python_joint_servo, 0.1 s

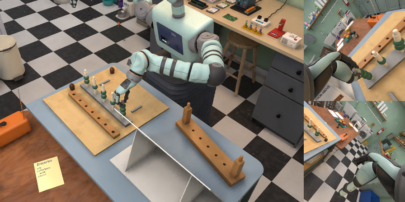R joints 54 139 -19 113 148 -74 40, 411 -376 293, 0 0 -100, 100 0 0, 81, tips 13 -10 103, 18 89 104, 3 90 105. L joints 100 71 -71 106 96 -89 89, 597 199 123, 0 1 -100, -100 -2 0, 10, tips 13 -28 104, 18 -52 105, 4 -50 105. Torso joints 158. Base. Camera 1132 942 993, -50 -53 -69, -75 66 4
right.servo_j([0.948, 2.428, -0.335, 1.980, 2.584, -1.291, 0.703])
right.gripper.move(0.081)
right.move_thumb(0.013, -0.010, 0.103)
right.move_index(0.018, 0.089, 0.104)
right.move_middle(0.003, 0.090, 0.105)
left.servo_j([1.751, 1.232, -1.231, 1.842, 1.675, -1.557, 1.554])
left.gripper.move(0.010)
left.move_thumb(0.013, -0.028, 0.104)
left.move_index(0.018, -0.052, 0.105)
left.move_middle(0.004, -0.050, 0.105)
torso.move(0.158)
base.move(0.000, 0.000, 0.000)

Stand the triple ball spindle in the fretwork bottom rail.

left.servo_j([1.764, 1.232, -1.227, 1.833, 1.693, -1.568, 1.548])
left.gripper.move(0.000)
left.move_thumb(0.013, -0.031, 0.103)
left.move_index(0.017, -0.049, 0.104)
left.move_middle(0.003, -0.050, 0.105)
